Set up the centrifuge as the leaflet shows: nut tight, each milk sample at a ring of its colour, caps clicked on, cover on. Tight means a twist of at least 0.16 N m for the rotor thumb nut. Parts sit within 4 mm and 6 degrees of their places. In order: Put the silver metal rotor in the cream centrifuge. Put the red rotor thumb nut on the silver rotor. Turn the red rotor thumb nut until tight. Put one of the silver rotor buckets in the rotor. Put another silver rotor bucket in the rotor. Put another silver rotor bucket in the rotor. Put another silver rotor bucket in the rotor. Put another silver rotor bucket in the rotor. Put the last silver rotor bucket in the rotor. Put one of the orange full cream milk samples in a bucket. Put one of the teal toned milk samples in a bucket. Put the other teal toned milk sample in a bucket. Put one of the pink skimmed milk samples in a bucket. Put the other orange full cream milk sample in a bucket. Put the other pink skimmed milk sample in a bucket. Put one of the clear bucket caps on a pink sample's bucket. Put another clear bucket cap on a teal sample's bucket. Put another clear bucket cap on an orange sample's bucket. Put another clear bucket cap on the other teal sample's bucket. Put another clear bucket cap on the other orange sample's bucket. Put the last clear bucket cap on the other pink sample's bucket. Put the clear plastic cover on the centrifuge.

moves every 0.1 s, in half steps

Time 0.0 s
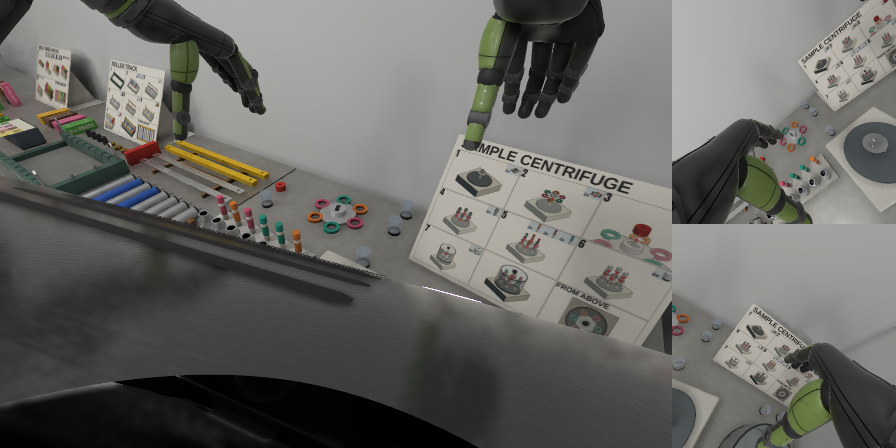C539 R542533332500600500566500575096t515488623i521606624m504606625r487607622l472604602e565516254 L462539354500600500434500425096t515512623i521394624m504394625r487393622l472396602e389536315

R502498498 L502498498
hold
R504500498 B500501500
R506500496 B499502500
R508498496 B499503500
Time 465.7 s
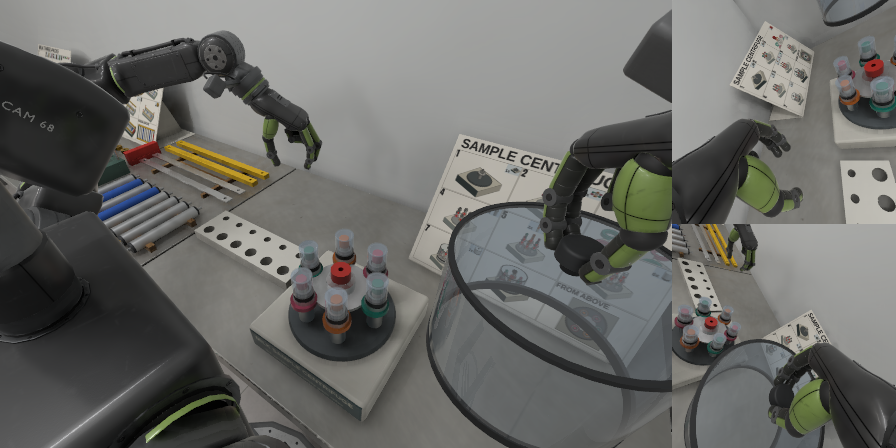C539 R548548300500600500499500600024t514523624i523560625m505563625r490543556l478542551e549555226 L476578398500600500400500509050t515485624i524421625m507421625r490460566l479461559e378545403

R437488548500494500500
R439494548500494500500e504474528
R439494548500494500500
R437494548500494500500
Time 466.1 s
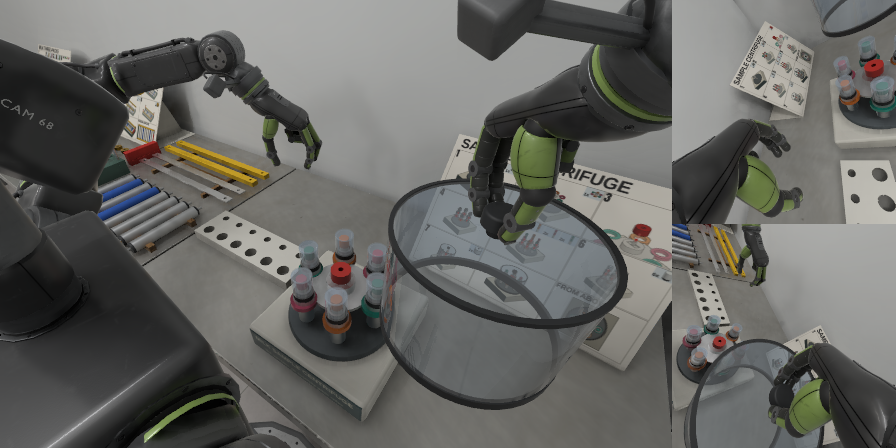C539 R537547309500600500496500600024t514523624i523560625m505563625r490543556l478542551e550549233 L476578398500600500400500509050t515485624i524421625m507421625r490460566l479461559e378544403

R437494548502494500500
R437494546502494500500
R439496546500494500500e496470538 L498498498
R439496546500494500500
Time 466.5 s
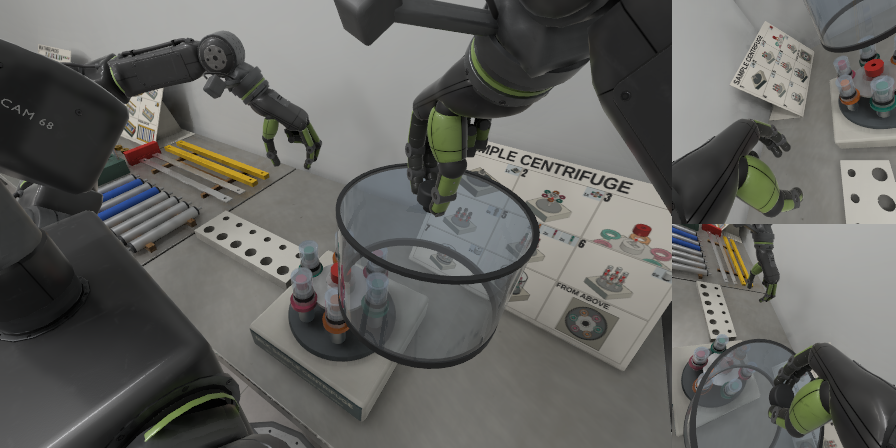C539 R522547321500600500491500600024t514523624i523560625m505563625r490543556l478542551e551544242 L476578398500600500400500509050t515485624i524421625m507421625r490460566l479461559e378545403

R441494544500494500500
R445494542500494500500
R448496539502494500500
R452496535502494500500
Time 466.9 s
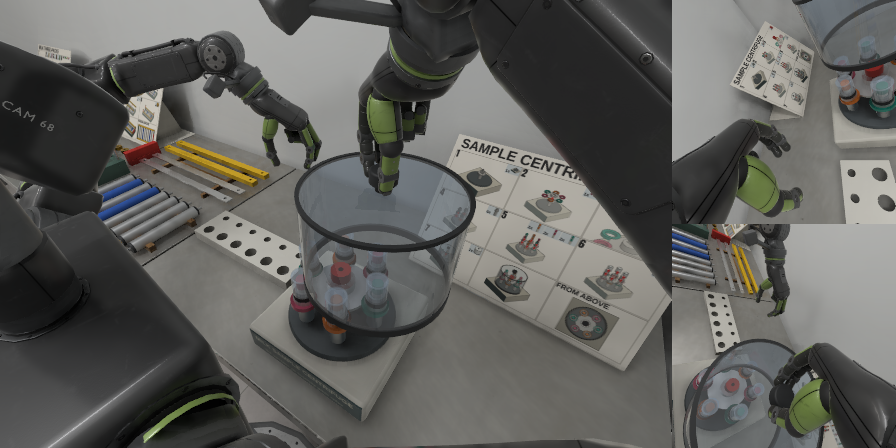C539 R511547331500600500486500599024t514523624i523560625m505563625r490543556l478542551e549538252 L476578398500600500400500509050t515485624i524421625m507421625r490460566l479461559e379545402

R456496529e490478531
R461496524500498500500
R469496520500496500500
R475496518
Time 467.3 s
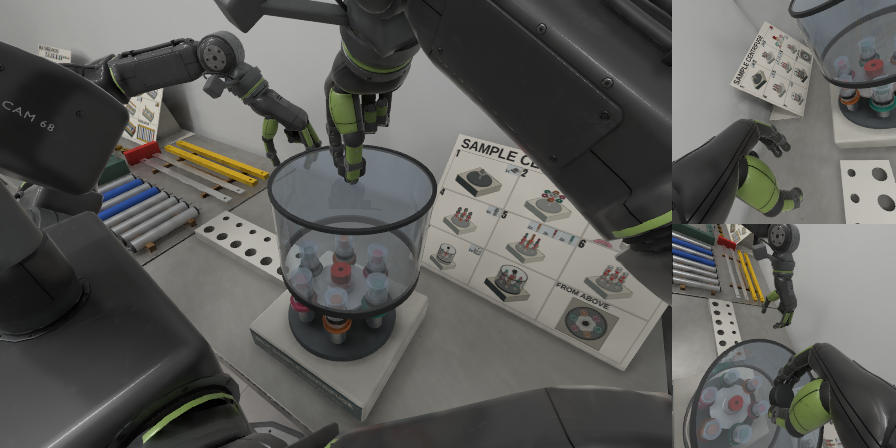C539 R502547337500600500483500599024t514523624i523560625m505563625r490543556l478542551e547534259 L476578398500600500400500509050t515485624i524421625m507421625r490460566l479461559e378545402

R481496513
R487496509
R492494503
R496494498
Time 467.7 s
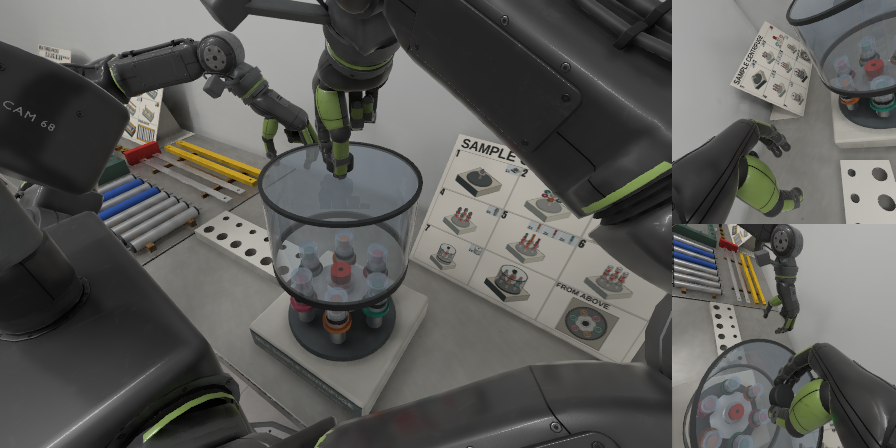C539 R499547339500600500483500599024t514523624i523560625m505563625r490543556l478542551e546532262 L476578398500600500400500509050t515485624i524421625m507421625r490460566l479461559e378545402

hold
R500496498500498500500
R500496498
hold
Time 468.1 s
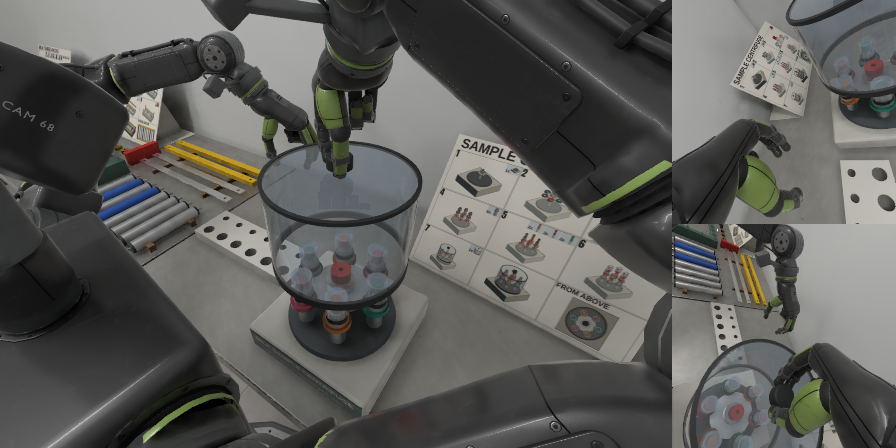C539 R499547339500600500482500598024t514523624i523560625m505564625r490543556l478542551e546533262 L476578398500600500400500509050t515485624i524421625m507421625r490460566l479461559e378545402

R498500496
R500506496
R502512498
R502518498
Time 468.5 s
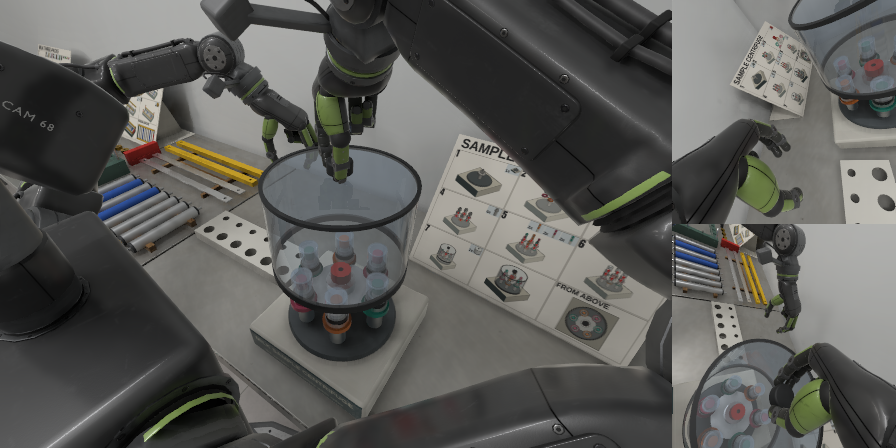C539 R500549339500600500482500598024t514523624i523560625m505563625r490543556l478542551e547534262 L476578398500600500400500509050t515485624i524421625m507421625r490460566l479461559e378545402

R500522498e505508492
R500526498
R498530498
R498534498
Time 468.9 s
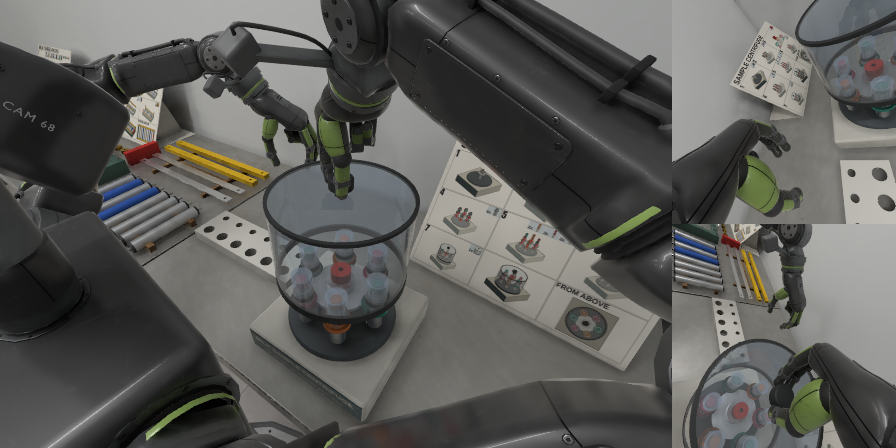C539 R500556339500600500482500598024t514523624i523560625m505564625r490543556l478542551e549536260 L476578398500600500400500509050t515485624i524421625m507421625r490460566l479461559e378545402

R498538498
R498538498
R496536496
R498534494e507510490
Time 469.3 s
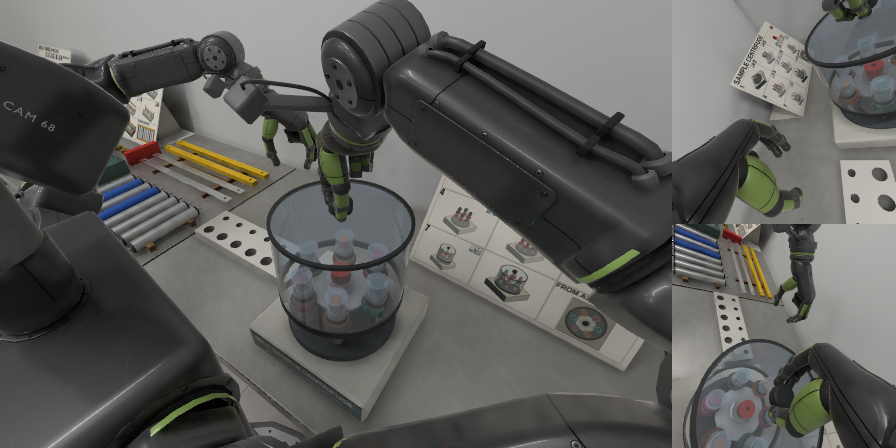C539 R499565339500600500482500598024t514523624i523560625m505564625r490543556l478542551e551540260 L476578398500600500400500509050t515485624i524421625m507421625r490460566l479461559e378545402

R500530494
R500526496
R498522498
R500520498
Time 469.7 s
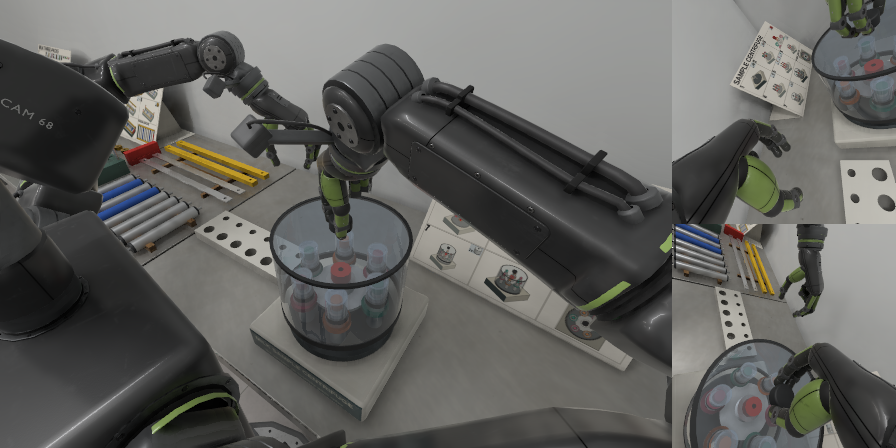C539 R499572339500600500482500598024t514523624i523560625m505564625r490543556l478542551e552542258 L476578398500600500400500509050t515485624i524421625m507421625r490460566l479461559e378544403

R500518498
R498516496
R498514496
R498512498
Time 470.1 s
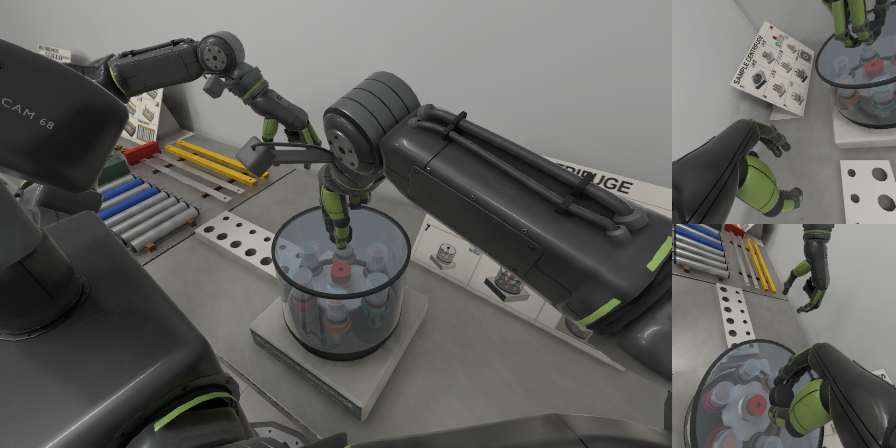C539 R499576339500600500482500598024t514523624i523560625m505564625r490543556l478542551e553544258 L476578398500600500400500509050t515485624i524421625m507421625r490460566l479461559e378544403

R500512498
R500510498
R500504498
hold
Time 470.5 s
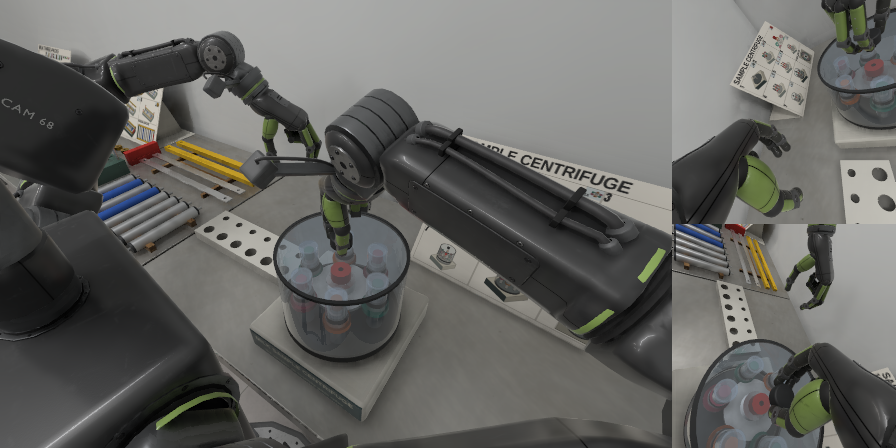C539 R499579339500600500482500598024t514523624i523560625m505564625r490543556l478542551e553545258 L476578398500600500400500509050t515485624i524421625m507421625r490460566l479461559e378544403

hold
R498496498
hold
R500498498
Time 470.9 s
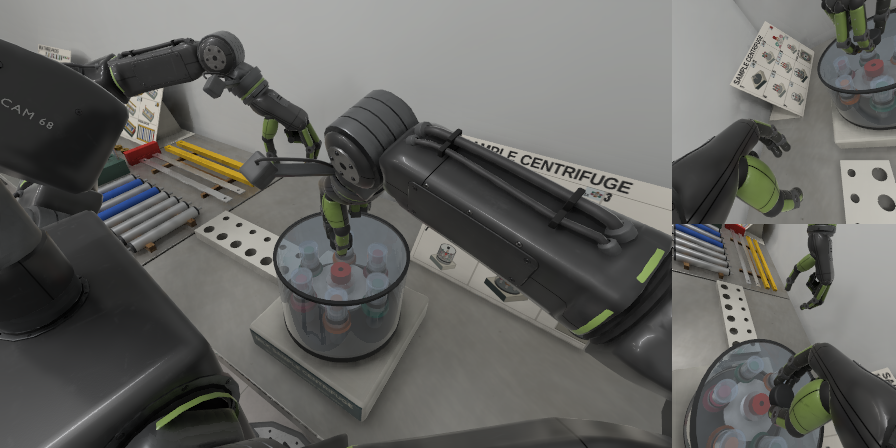C539 R499579339500600500482500598024t514523624i523560625m505564625r490543556l478542551e553545258 L476578398500600500400500509050t515485624i524421625m507421625r490460566l479461559e378544403

hold
R500500498
R500500498
R500502498
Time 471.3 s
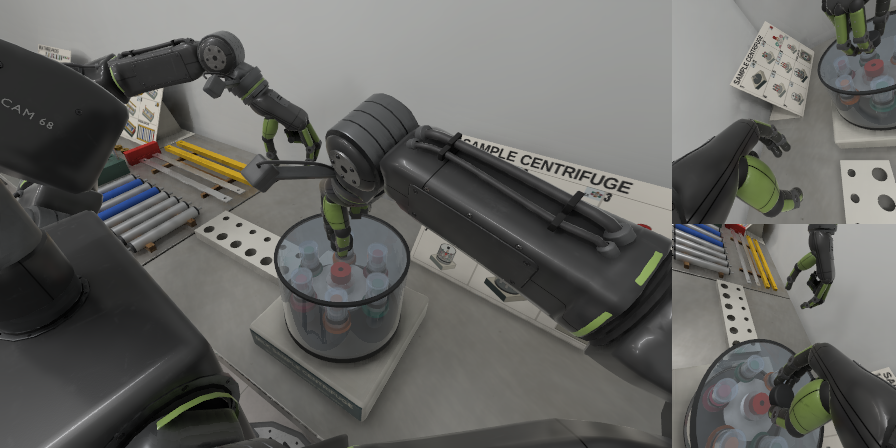C539 R500580339500600500482500598024t514523624i523560625m505564625r490543556l478542551e554546258 L476578398500600500400500509050t515485624i524421625m507421625r490460566l479461559e378544403

R500502498
R500502500
R500502500
R498502498
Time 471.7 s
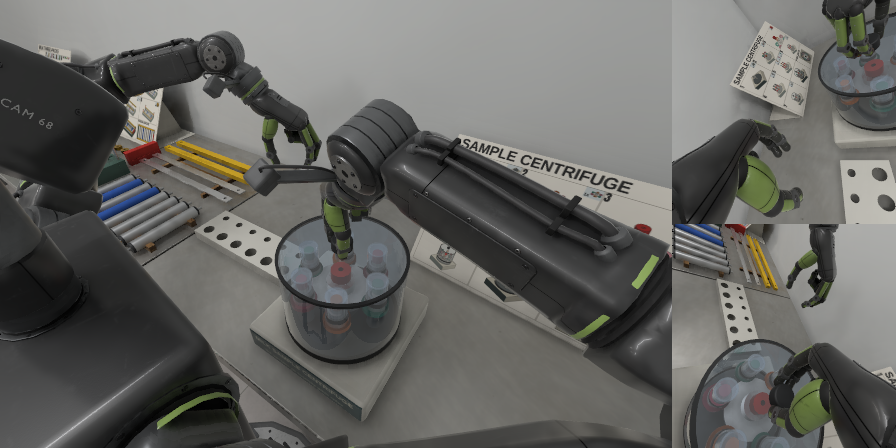C539 R500581339500600500482500598024t514523624i523560625m505563625r490543556l478542551e554546258 L476578398500600500400500509050t515485624i524421625m507421625r490460566l479461559e378544403

R500504498
R500504500
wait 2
R502504500t502525493i498489496m500488495
R502502500t500509499i499496499m500496499
R502500500t500499500i500501500m500501500
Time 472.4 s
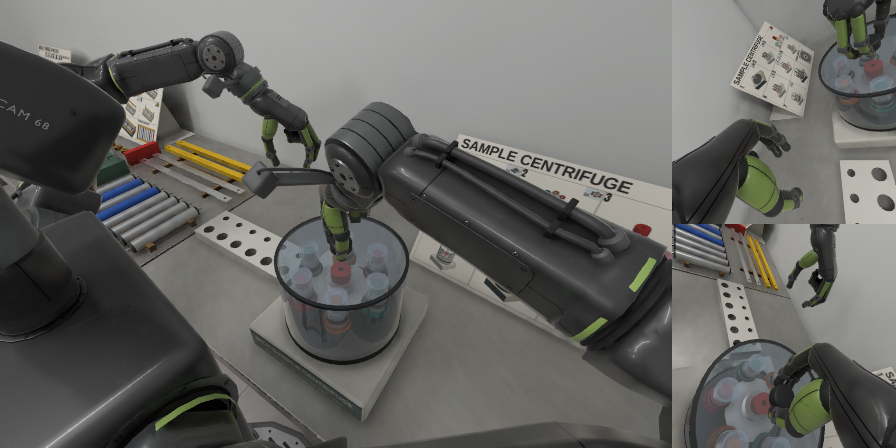C539 R499582339500600500482500598025t514522624i523560625m505563625r490543556l478542551e554547258 L476578398500600500400500509050t515485624i524421625m507421625r490460566l479461559e378544403

Rt500497500i500503500m500503500
R502500498t500496499i500505500m500505500
R502496498t500486499i501519500m500518500r500498503l501498503
R500486498t500483499i500523500m501520500r500499503l501497504
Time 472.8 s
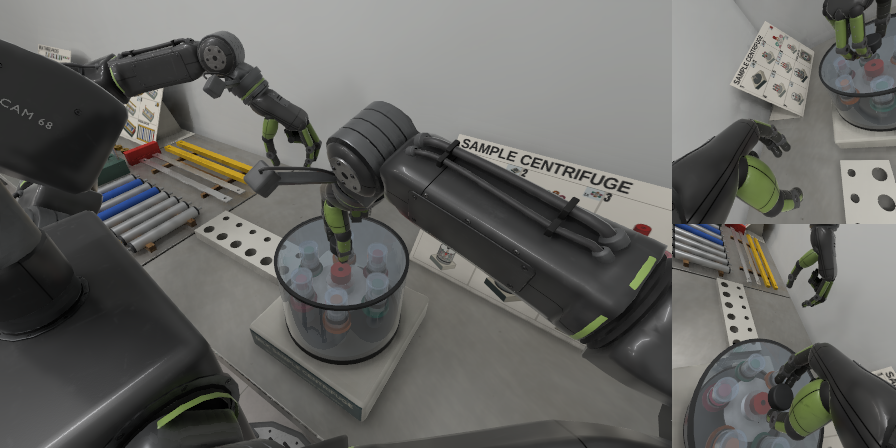C539 R500582339500600500482500598038t515516624i523568625m505570625r490543557l478542551e554547258 L476578398500600500400500509050t515485624i524421625m507421625r490460566l479461559e378544403

R498476498t500491500m501515500r500498507l500499504e494486496
R496464496t500499501i500508500r500500504l500499502
R496456496r500500504l500500502
R498448496r500500502
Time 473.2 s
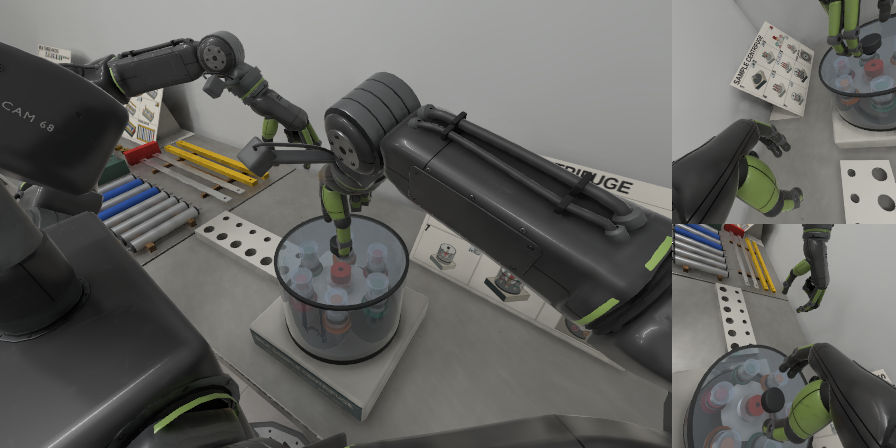C539 R499575339500600500482500598064t515507625i524586625m506585625r490541563l478540555e552543258 L476578398500600500400500509050t515485624i524421625m507421625r490460566l479461559e379545402

R506444496r500500502l500500502
R519446485r500500502
R534452470500502500500r500500502l500500502
R553468455r500499501
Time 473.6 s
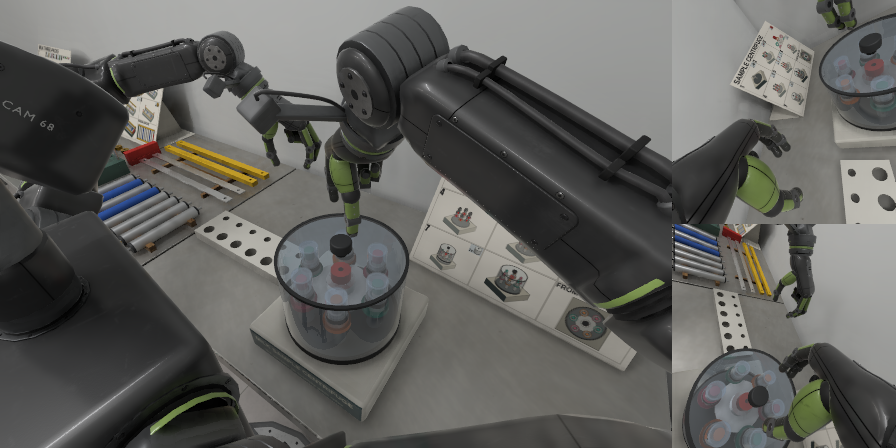C539 R503564337500600500482500598063t515508625i524585626m506585625r490541565l478540558e552542255 L476578398500600500400500509050t515485624i524421625m507421625r490460566l479461559e379545403

R569482444500504500500r500499501e506530430
R576494439l501499501 Le500494498
R576494439500504500500
R576494441
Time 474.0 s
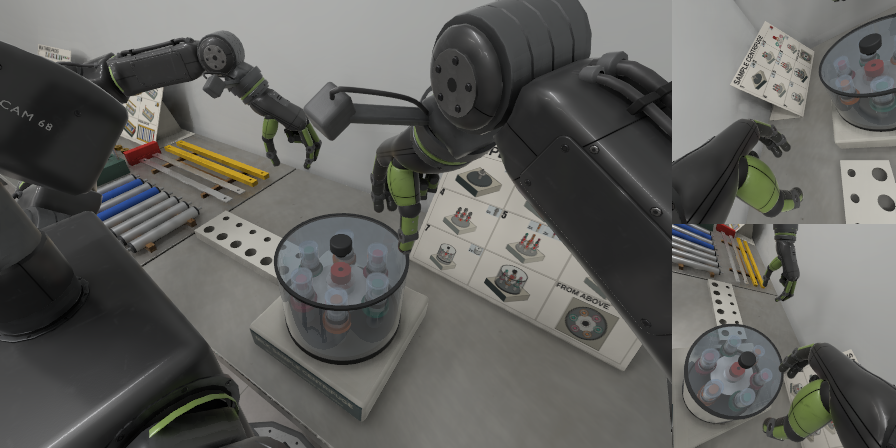C539 R519562324500600500485500599063t515508625i524585626m506585625r490540566l479539559e552549240 L476578398500600500400500509050t515485624i524421625m507421625r490460566l479461559e378544402

R576496441500504500500
R573494443
R567494446
R559494452498502498500
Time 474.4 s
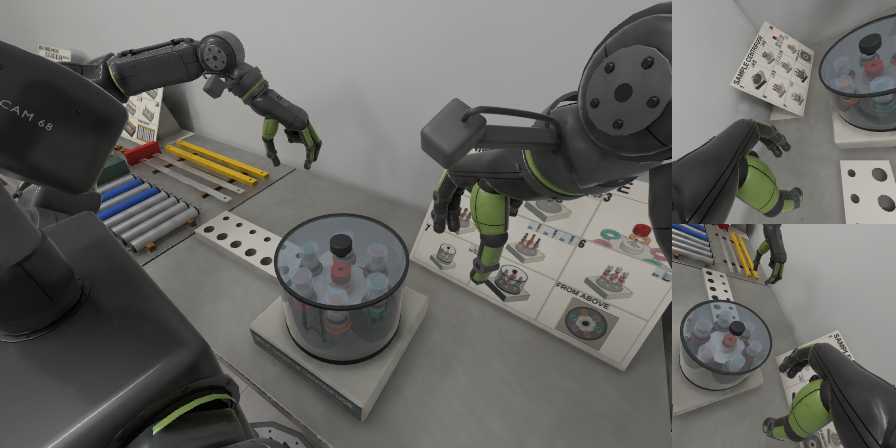C539 R535561312499600501487499599063t515508625i524585626m506585625r490540566l479539559e551557229 L476578398500600500400500509050t515485624i524421625m507421625r490460566l479461559e378544402

R550494461498504498500
R540494469
R530496474500502500500
R521496481
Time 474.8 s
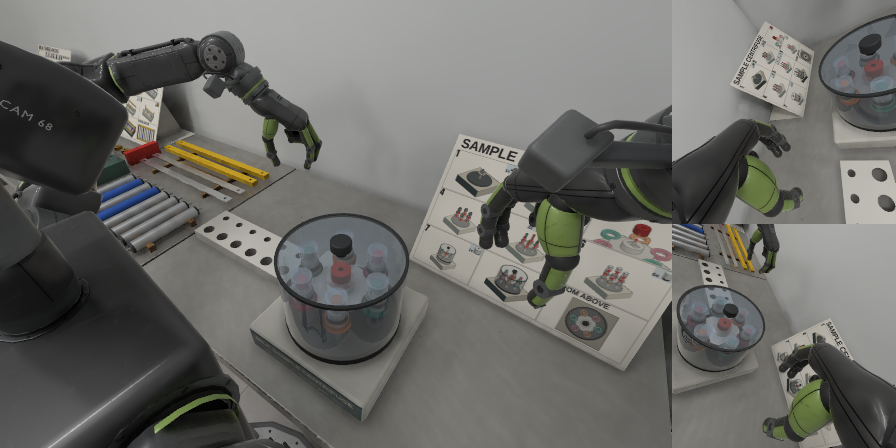C539 R544560306500600500489500599063t515508625i524585626m506585625r490540566l479539559e550560224 L476578398500600500400500509050t515485624i524421625m507421625r490460566l479461559e378544402

R513496485
R507496492
hold
hold
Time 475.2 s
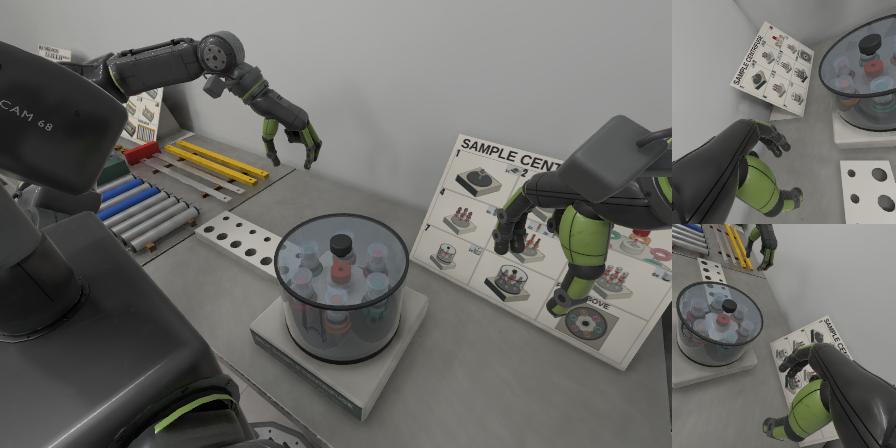C539 R547560303500600500489500599063t515508625i524585626m506585625r490540566l479539559e550561224 L476578398500600500400500509050t515485624i524421625m507421625r490460566l479461559e378544402

hold
hold
hold
hold
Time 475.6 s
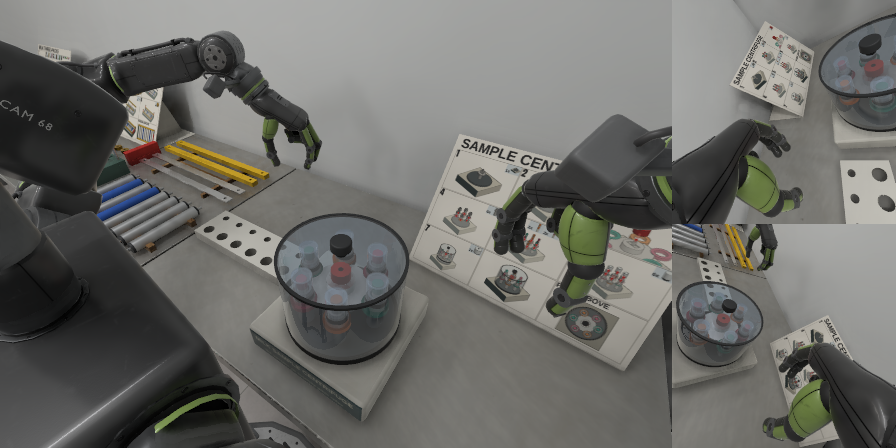C539 R547560303500600500489500599063t515508625i524585626m506585625r490540566l479539559e550561224 L476578398500600500400500509050t515485624i524421625m507421625r490460566l479461559e378544402

hold
hold
hold
hold
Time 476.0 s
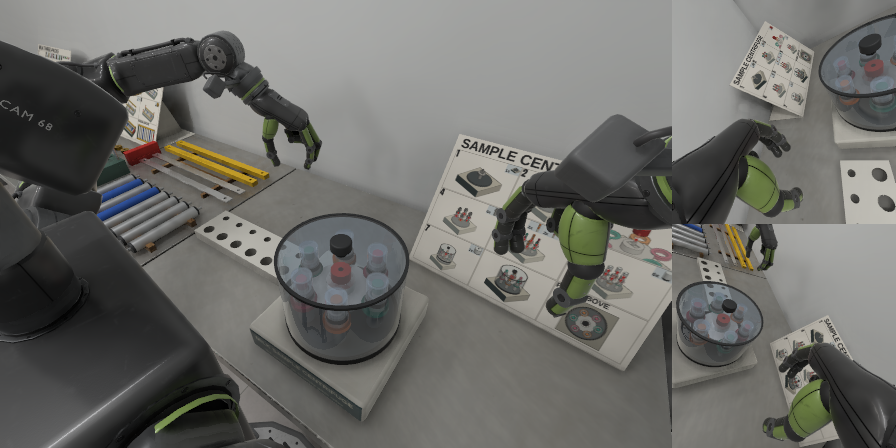C539 R547560303500600500489500599063t515508625i524585626m506585625r490540566l479539559e550561224 L476578398500600500400500509050t515485624i524421625m507421625r490460566l479461559e378544402

done
